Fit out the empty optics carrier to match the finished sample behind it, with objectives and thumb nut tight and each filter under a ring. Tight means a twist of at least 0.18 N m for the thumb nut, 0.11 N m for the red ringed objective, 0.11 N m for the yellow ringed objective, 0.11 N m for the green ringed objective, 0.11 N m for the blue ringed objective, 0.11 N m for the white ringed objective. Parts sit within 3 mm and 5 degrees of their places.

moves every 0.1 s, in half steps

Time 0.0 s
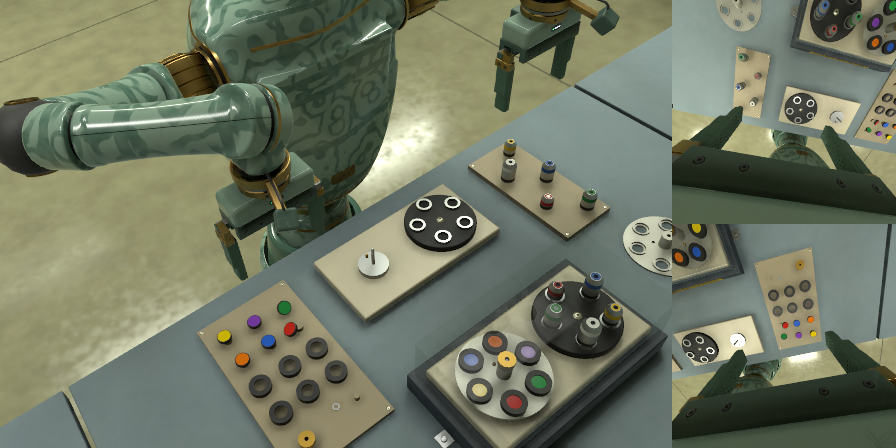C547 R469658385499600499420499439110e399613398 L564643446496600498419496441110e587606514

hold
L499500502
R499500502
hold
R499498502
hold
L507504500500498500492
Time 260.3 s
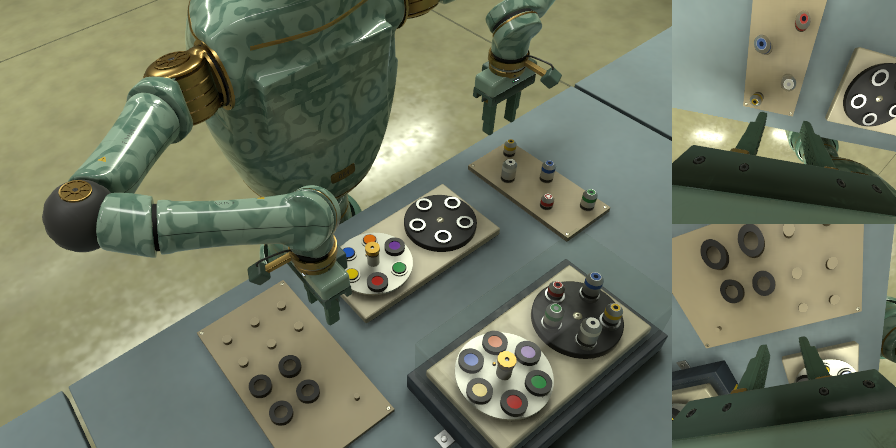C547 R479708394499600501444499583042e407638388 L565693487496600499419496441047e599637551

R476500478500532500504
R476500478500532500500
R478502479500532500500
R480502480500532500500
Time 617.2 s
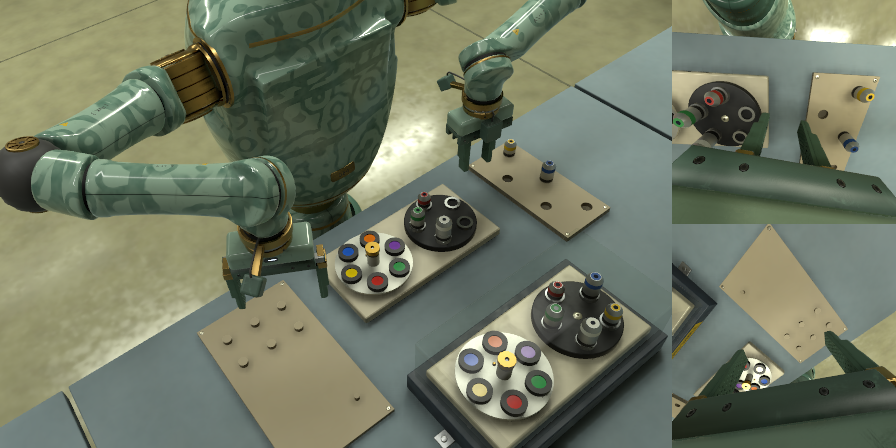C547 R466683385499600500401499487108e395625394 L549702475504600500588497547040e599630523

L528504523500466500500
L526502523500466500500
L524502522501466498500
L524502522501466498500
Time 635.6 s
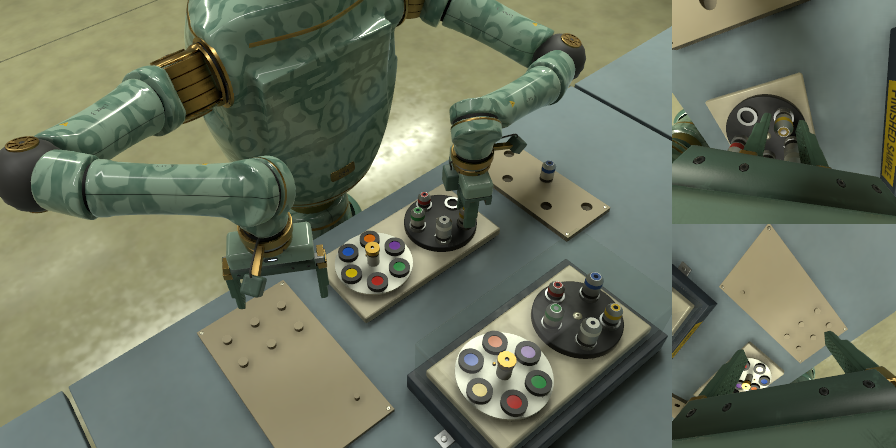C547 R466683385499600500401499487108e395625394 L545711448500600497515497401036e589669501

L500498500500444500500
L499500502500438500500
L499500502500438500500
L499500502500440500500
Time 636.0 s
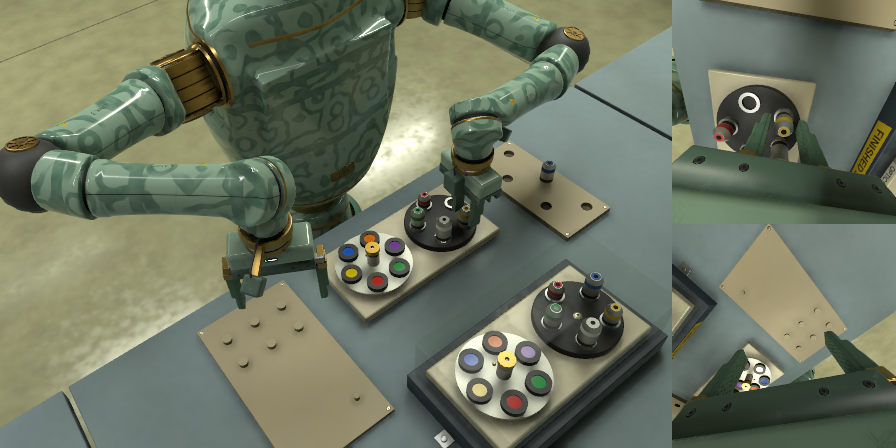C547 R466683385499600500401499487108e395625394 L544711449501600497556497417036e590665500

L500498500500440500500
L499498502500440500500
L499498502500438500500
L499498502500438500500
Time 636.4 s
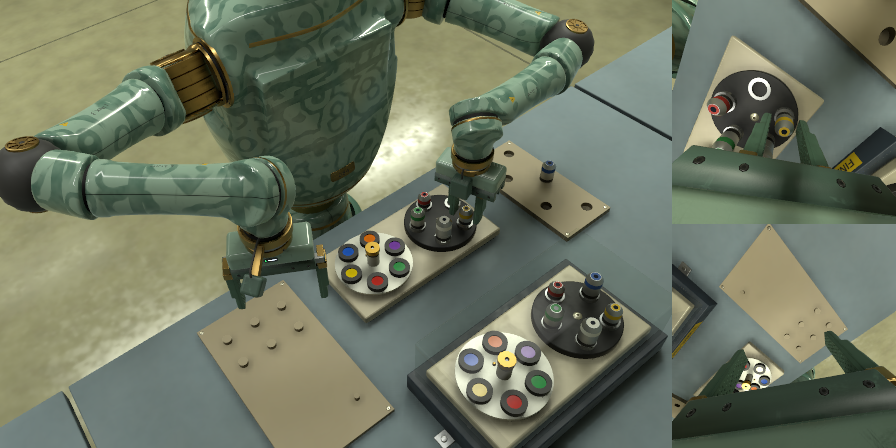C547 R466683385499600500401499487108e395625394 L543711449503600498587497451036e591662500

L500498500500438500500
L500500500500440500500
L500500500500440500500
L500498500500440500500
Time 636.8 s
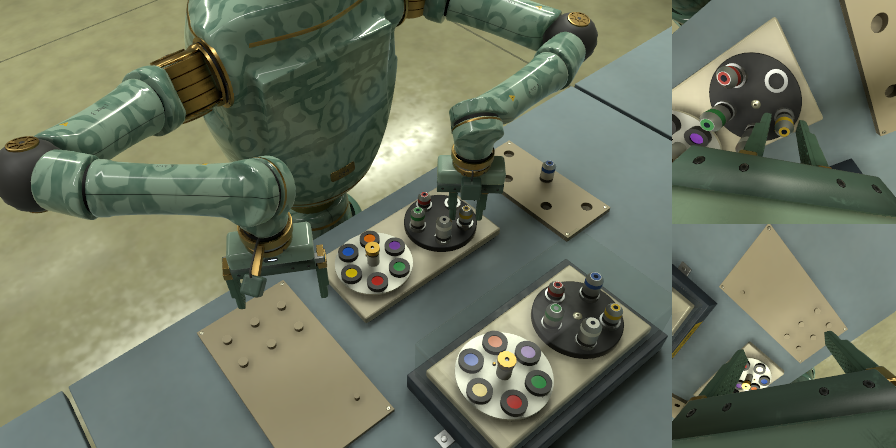C547 R466683385499600500401499487108e395625394 L542711449503600500600497495036e592658500

L500498500500440500500
L499498502500438500500
L499500502500438500500
L501500503500440500500
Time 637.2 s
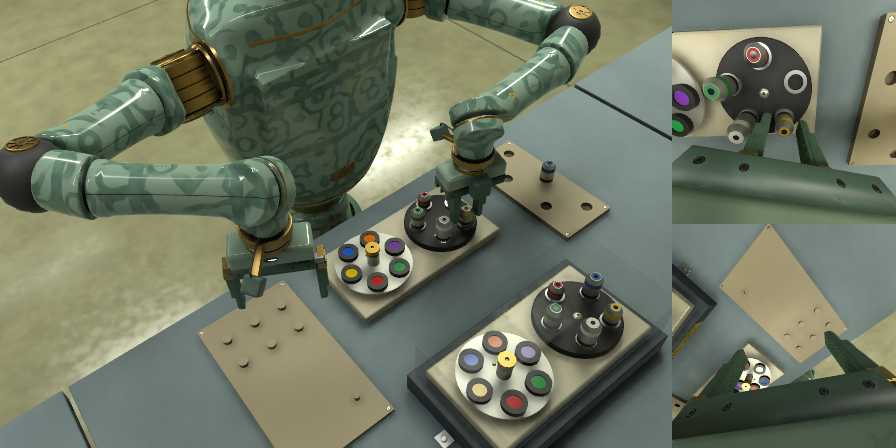C547 R466683385499600500401499487108e395625394 L541711449503600501591497541036e592655499

L499500502500440500500
L500498500500440500500
L500498500500438500500
L500498500500438500500
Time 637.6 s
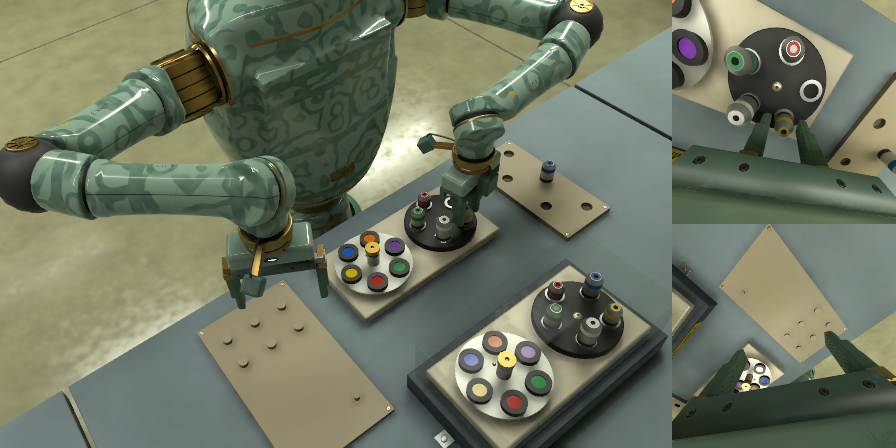C547 R466683385499600500401499487108e395625394 L540711448502600502563497577036e592651499

L500498500500440500500
L497500501500440500500
L498500499500440500500
L500500500502438501500
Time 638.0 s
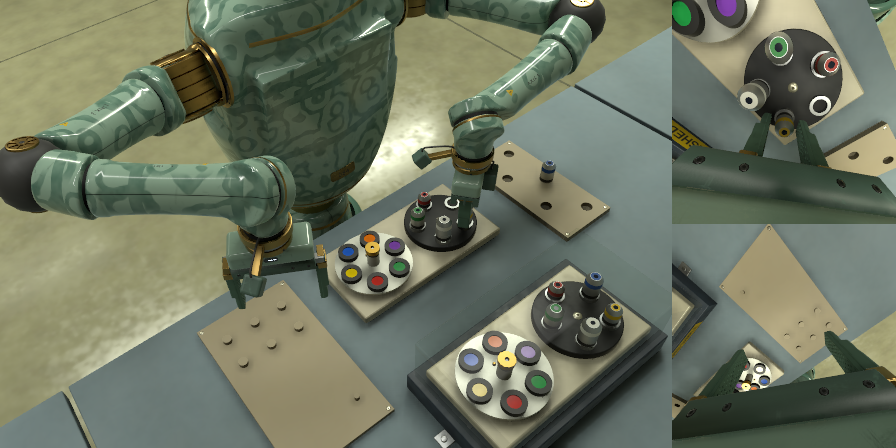C547 R466683385499600500401499487108e395625394 L539711446501600503523497597036e592648499

L502498501502438501500
L499498502500454500500
L499498502500478500500
hold
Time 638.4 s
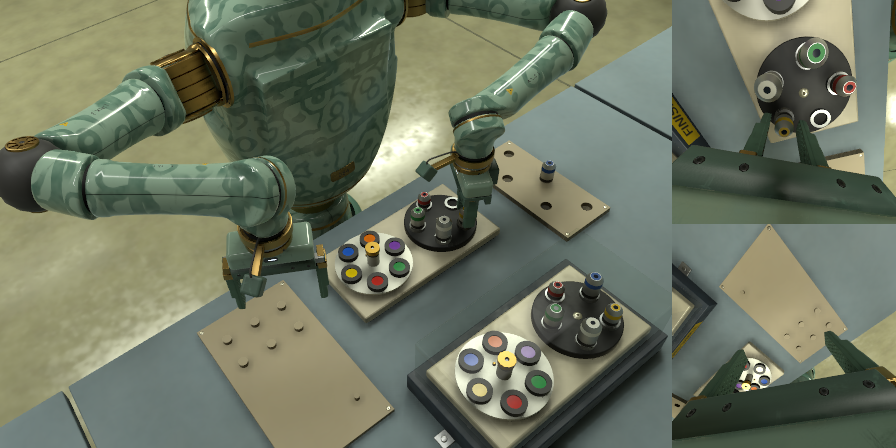C547 R466683385499600500401499487108e395625394 L540711446499600503489497599036e592646498

hold
hold
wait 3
L499500502500500500493
hold
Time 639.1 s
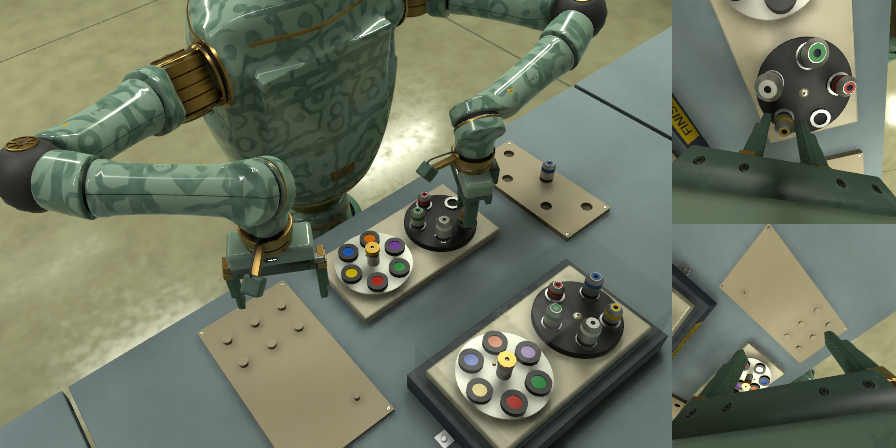C547 R466683385499600500401499487108e395625394 L540711446499600504489496599031e592646498

L500500500500500500493
L500498500
L500498500498500499493
hold
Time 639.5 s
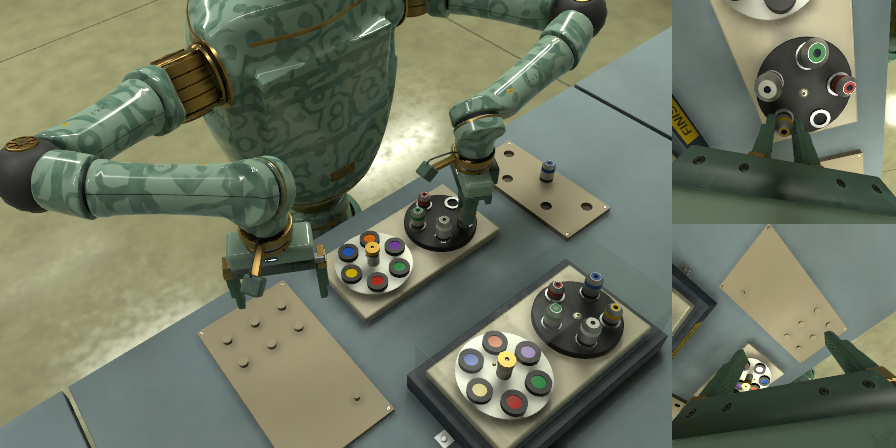C547 R466683385499600500401499487108e395625394 L540711446499600503489497599023e592646498

L500498500500500500493
L500498500500500500504
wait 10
L499498502
hold
hold
hold
hold
hold
hold
hold
L499498502500518500500
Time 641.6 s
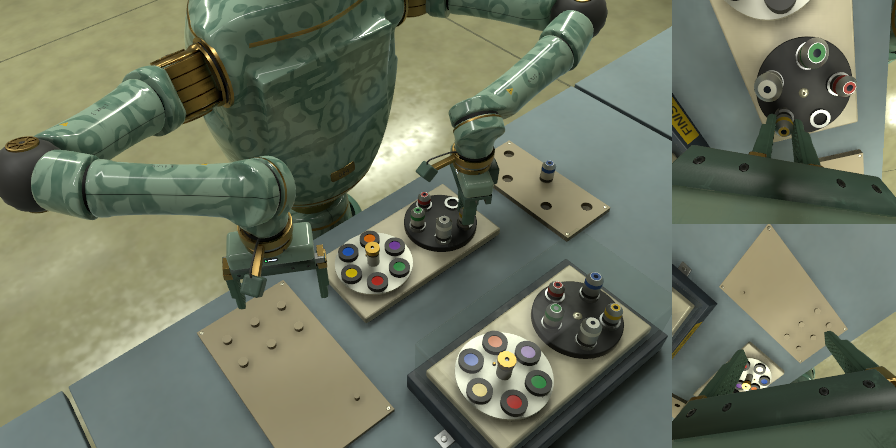C547 R466683385499600500401499487108e395625394 L540711446500600503491497600023e592646498

L499498502500550500500
L499498502500572500500
L499498502500578500500
L499498502500578500500
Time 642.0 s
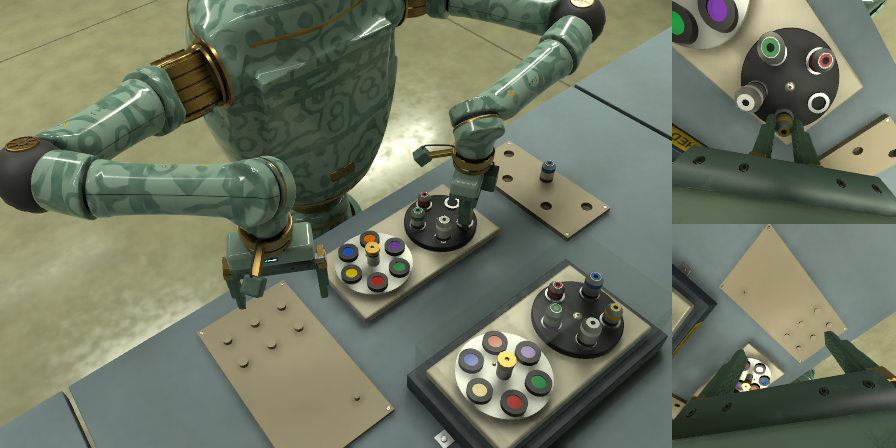C547 R466683385499600500401499487108e395625394 L540711447501600503542496591023e592649499

L500498500500580500500
L500498500500580500500
L500498500500578500500
L500498500500578500500
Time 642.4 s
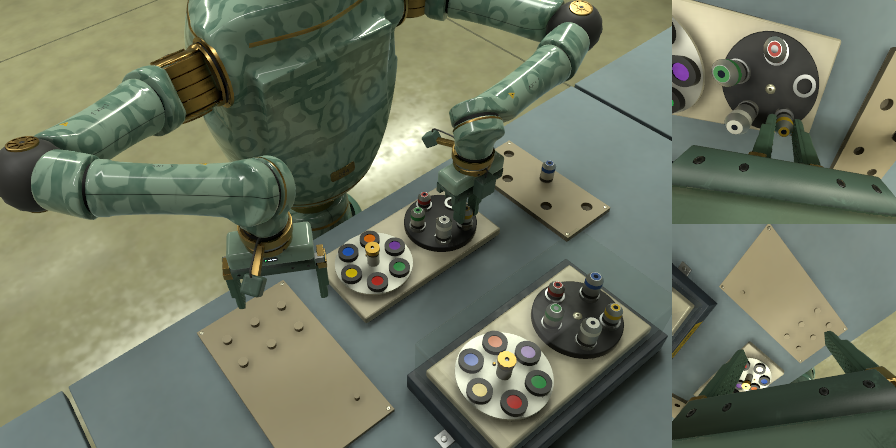C547 R466683385499600500401499487108e395625394 L540711449503600502586496551023e592653499

L500498500500578500500
L499498502500580500500
L499498502499580502500
L499498502499578502500
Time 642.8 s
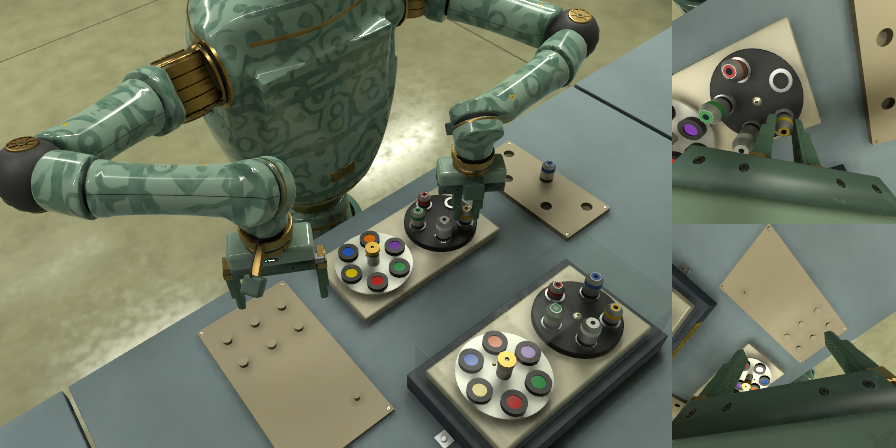C547 R466683385499600500401499487108e395625394 L542711449503600500600497494023e592657499

L499498502500578500500
L499498502500578500500
L500498500499580502500
L500498500499580502500
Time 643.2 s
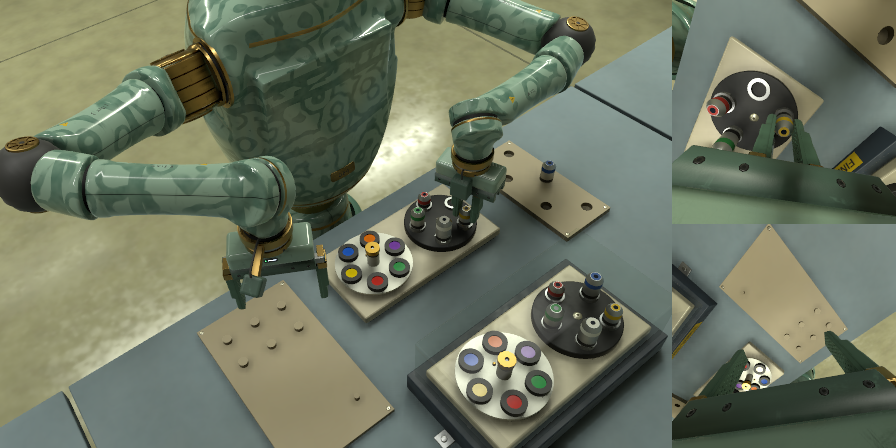C547 R466683385499600500401499487108e395625394 L543711449503600498579497438023e591661500

L499498502499578502500
L499498502500578500500
L499498502500580500500
L499498502499580502500
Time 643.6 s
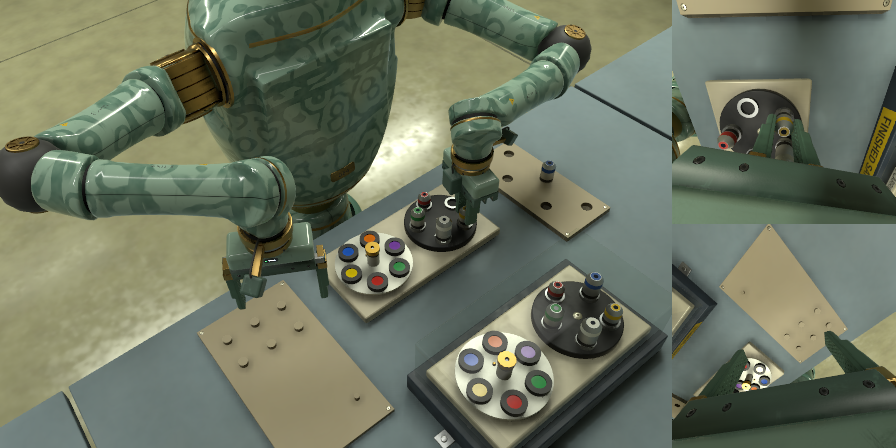C547 R466683385499600500401499487108e395625394 L545711448501600497530497405023e590665500

L499498502500560500500
L499498502500528500500
hold
hold
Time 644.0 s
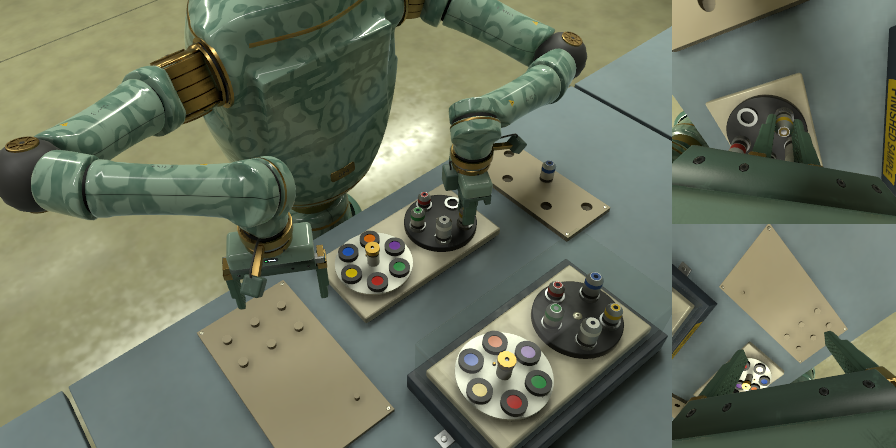C547 R466683385499600500401499487108e395625394 L545711448500600497511497401023e589668501

hold
L499498502500500500514
hold
hold
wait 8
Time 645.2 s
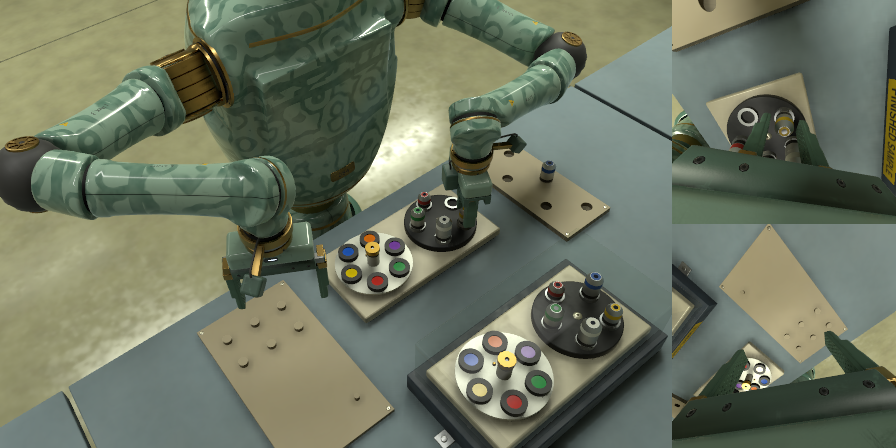C547 R466683385499600500401499487108e395625394 L545711448500600497511497401037e589668501

L500500500500486500500
L500500500500462500500
L500500500500444500500
L499498502500438500500
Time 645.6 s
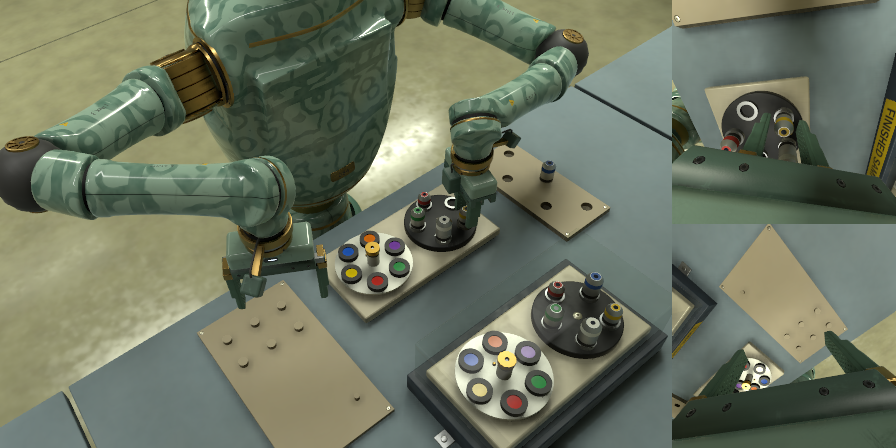C547 R466683385499600500401499487108e395625394 L544711448501600497535497406037e590667500

L499498502500440500500
L499498502500440500500
L502500501500438500500
L500498500500438500500
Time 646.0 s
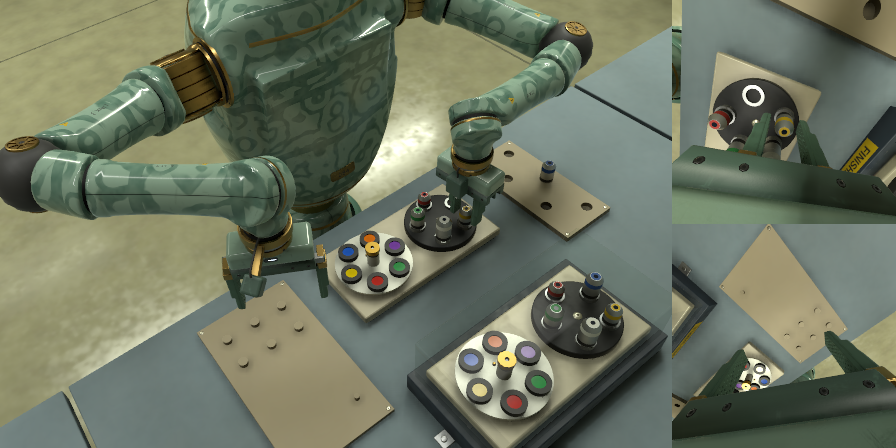C547 R466683385499600500401499487108e395625394 L544711449502600498573497432037e591663500

L499498502500440500500
L499498502500440500500
L500500500500438500500
L500500500500438500500
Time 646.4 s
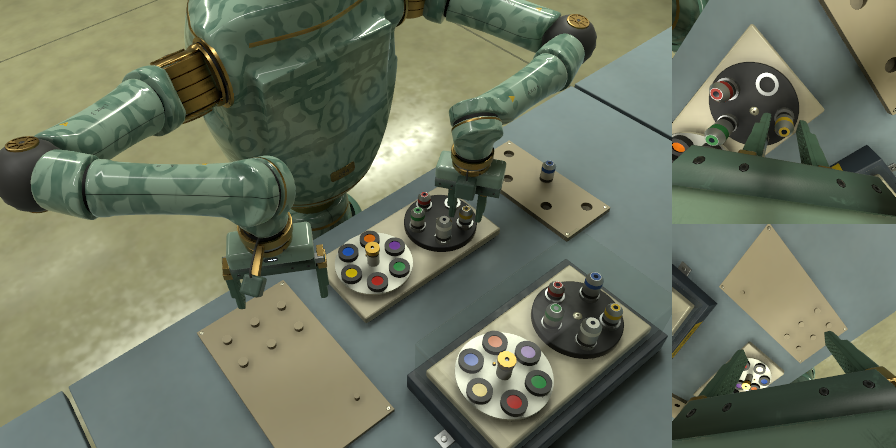C547 R466683385499600500401499487108e395625394 L542711449503600499596497472037e591659500

L500498500500440500500
L500498500500440500500
L500498500500438500500
L499500502500438500500
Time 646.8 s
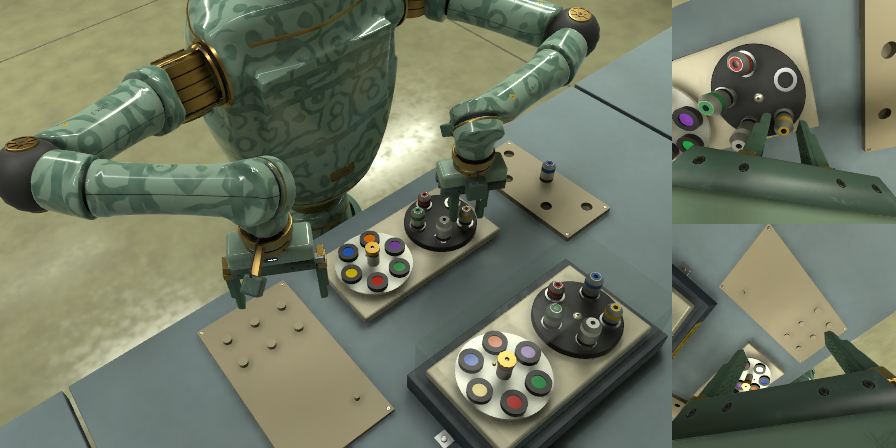C547 R466683385499600500401499487108e395625394 L541711449503600501598497518037e592656499

L499500502500440500500
L499498502500440500500
L499498502501440498500
L499498502500438500500
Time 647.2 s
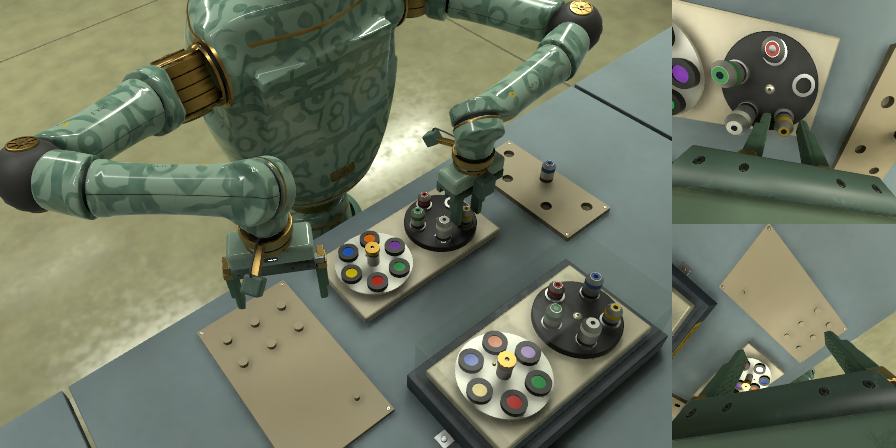C547 R466683385499600500401499487108e395625394 L540711448503600502580496560037e592652499

L499500502500438500500
L500498500500440500500
L500500500500440500500
L500498500500440500500
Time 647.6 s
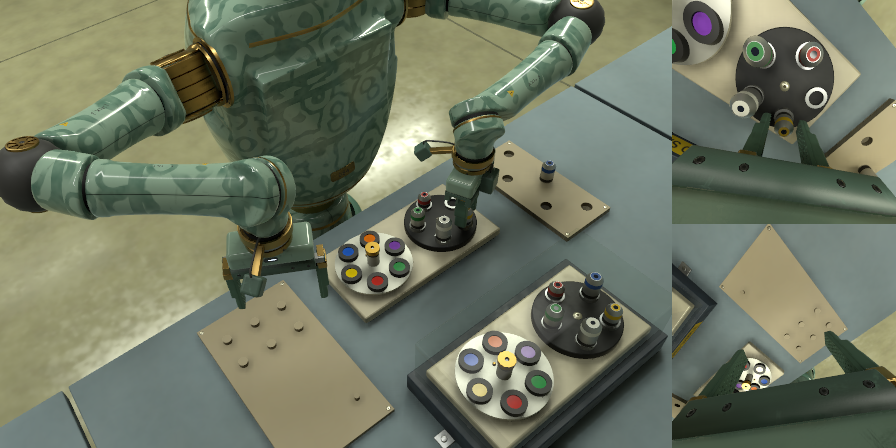C547 R466683385499600500401499487108e395625394 L540711447501600503544497590037e592649499

L500498500500438500500
L500498500500438500500
L500500500500440500500
L500500500500454500500
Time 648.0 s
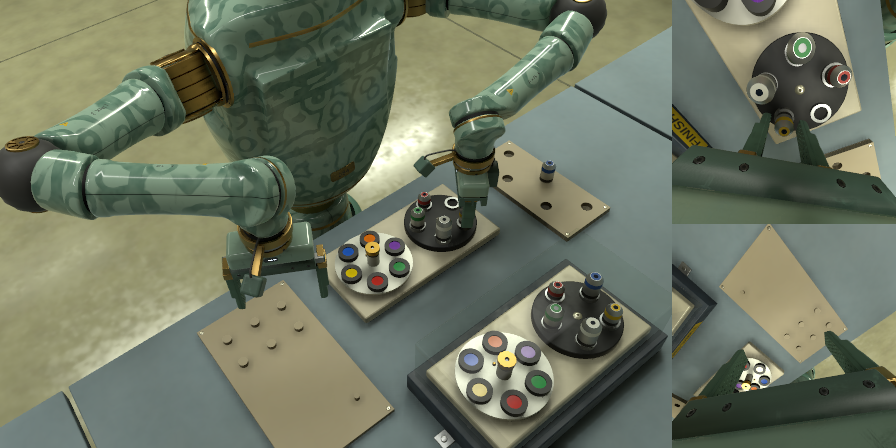C547 R466683385499600500401499487108e395625394 L540711446500600503499497600037e592646498

L499498502500478500500
hold
hold
hold
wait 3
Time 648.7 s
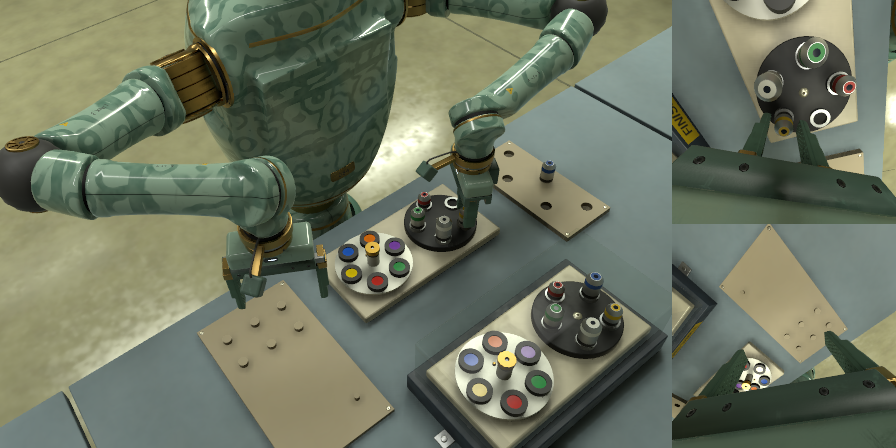C547 R466683385499600500401499487108e395625394 L540711446500600503490496599037e592645498

L500500500500500500493
hold
L499500502500500500493
hold
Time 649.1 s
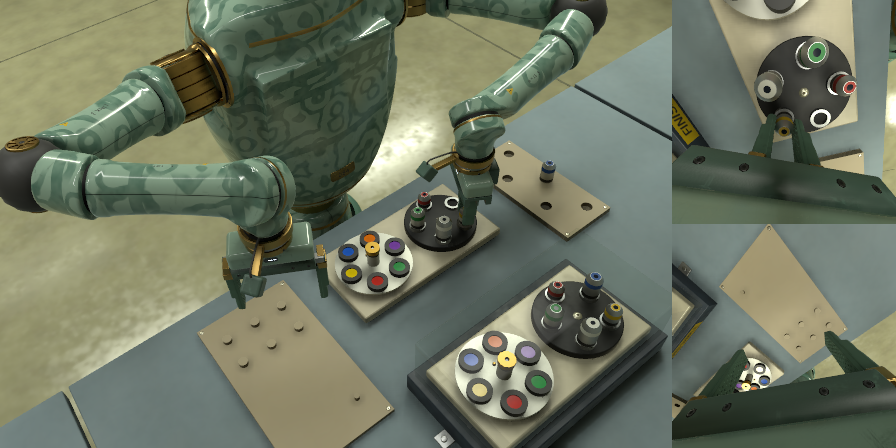C547 R466683385499600500401499487108e395625394 L540711446500600504490496599023e592645498

L500500500500500500493
hold
hold
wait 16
L499498502500518500500
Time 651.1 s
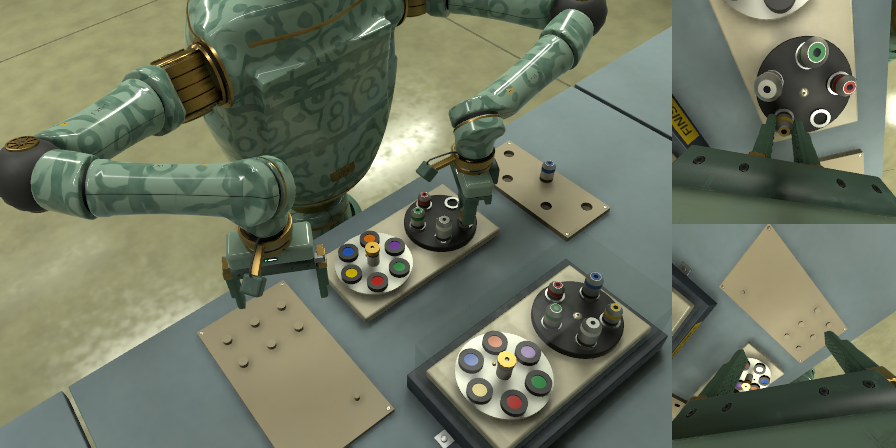C547 R466683385499600500401499487108e395625394 L540711446500600504490496599023e592645498

L499498502500550500500
L497498501500572500500
L497498501500578500500
L500498500500578500500
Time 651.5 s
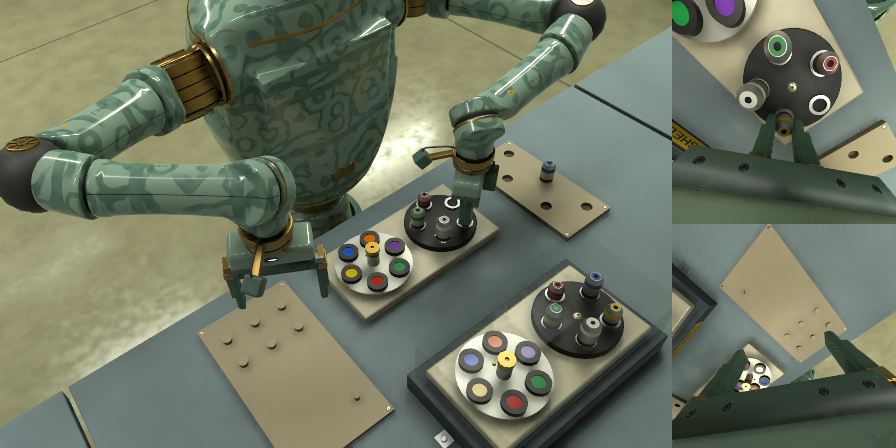C547 R467683385499600500401499487108e395625394 L540711447501600503536496593023e592648498

L500498500500578500500
L500498500500578500500
L499498502500578500500
L499498502500580500500
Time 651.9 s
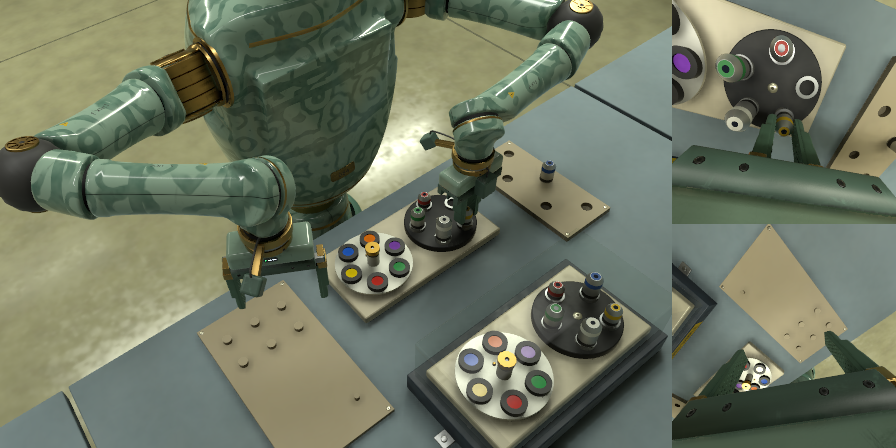C547 R466683385499600500401499487108e395625394 L540711448503600502582496558023e592652499

L499498502500580500500
L499498502500578500500
L499498502500578500500
L499498502500580500500
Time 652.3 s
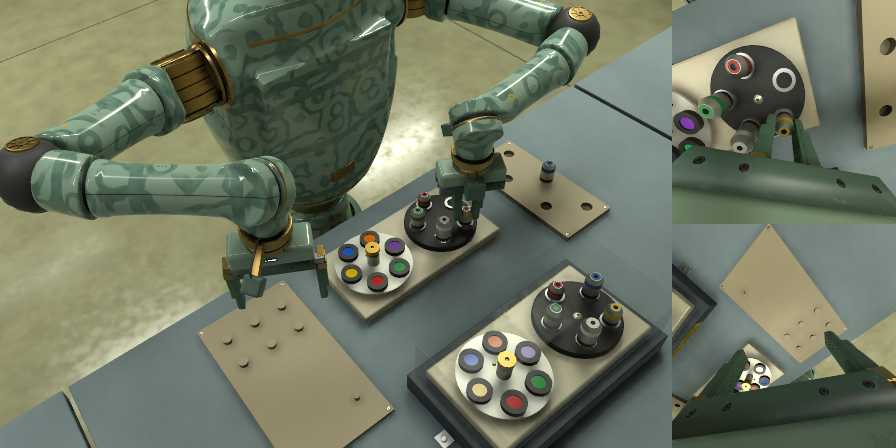C547 R466683385499600500401499487108e395625394 L542711449504600500600496501023e592656499

L499498502500580500500
L499498502500578500500
L499498502500578500500
L499498502500578500500
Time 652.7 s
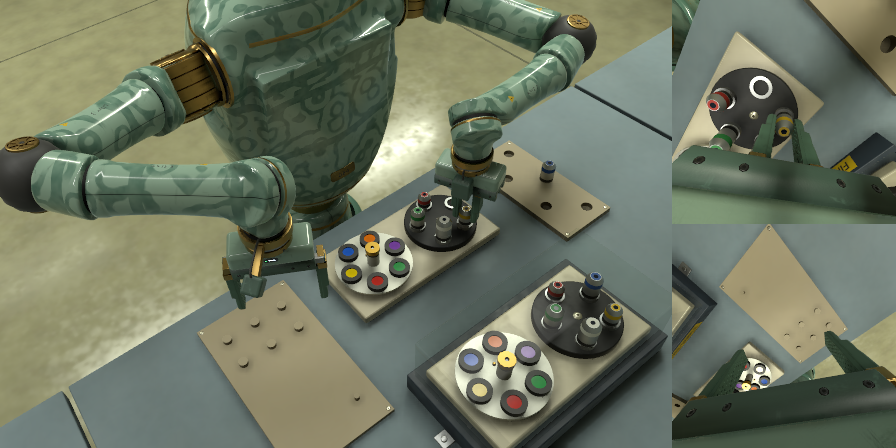C547 R466683385499600500401499487108e395625394 L543711449503600498583496445023e591660499

L499500502500580500500
L499500502500580500500
L499498502500578500500
L499498502500578500500
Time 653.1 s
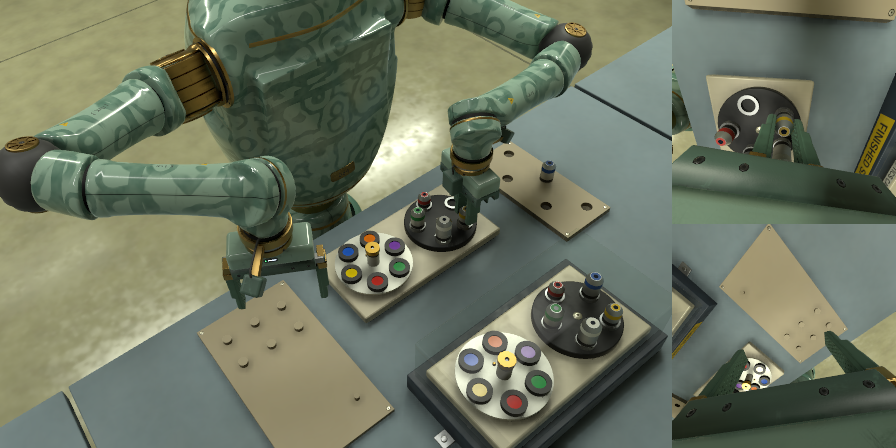C547 R466683385499600500401499487108e395625394 L544711448502600497538496407023e590664500

L499498502500562500500
L500498500500530500500
hold
hold
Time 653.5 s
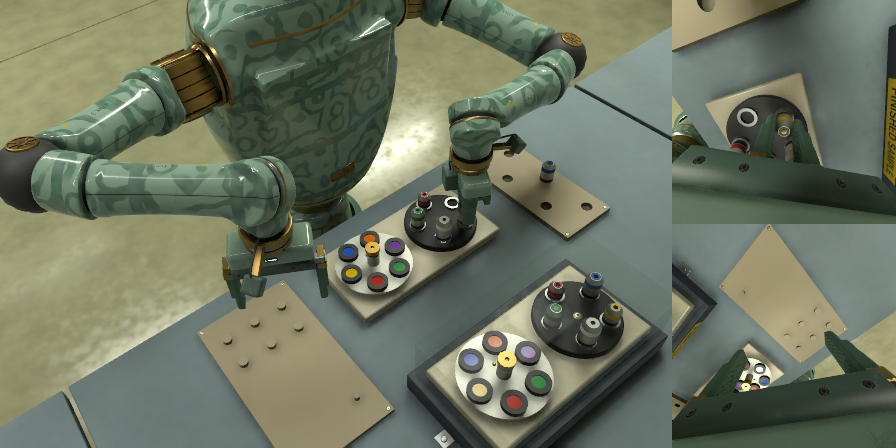C547 R466683385499600500401499487108e395625394 L545711448500600496510496401023e589669501

hold
L500500500500500500514
hold
hold
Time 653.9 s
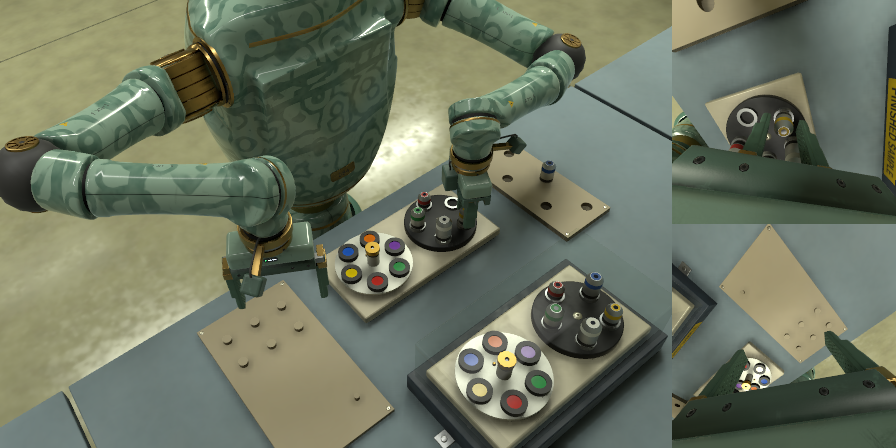C547 R466683385499600500401499487108e395625394 L545711448500600496510496401037e589669501

L499498502
L499498502
hold
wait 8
L499500502500486500500
